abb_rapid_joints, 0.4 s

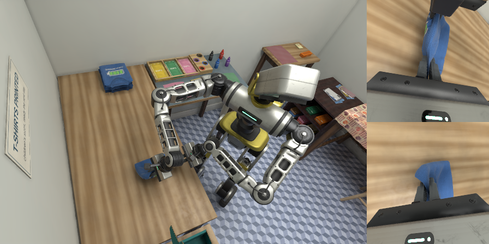R joints 87 30 -98 88 -114 94 79, 521 -204 77, 19 -39 -90, -36 -88 31, 8. L joints 60 5 -84 106 -153 74 82, 396 -153 76, 50 -47 -73, -37 -88 31, 7. Torso joints 382. Base. Camera 844 75 1028, -55 -30 -78, -63 77 15
T_ROB_R: MoveAbsJ [86.7,30.0,-98.4,88.2,-114.1,94.4,79.2], vmax, fine, tool0;
T_ROB_R: g_MoveTo 8.4;
T_ROB_L: MoveAbsJ [59.7,5.2,-84.3,106.2,-153.3,74.4,82.1], vmax, fine, tool0;
T_ROB_L: g_MoveTo 7.1;
Set_torso [381.8];
Set_base [0.0,0.0,0.0];

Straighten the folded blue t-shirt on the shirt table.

T_ROB_R: MoveAbsJ [88.8,38.7,-95.4,96.2,-112.4,93.0,78.6], vmax, fine, tool0;
T_ROB_R: g_MoveTo 4.5;
T_ROB_L: MoveAbsJ [63.8,-2.5,-83.9,103.3,-151.3,83.0,81.8], vmax, fine, tool0;
T_ROB_L: g_MoveTo 6.3;
Set_base [0.1,-0.2,0.0];
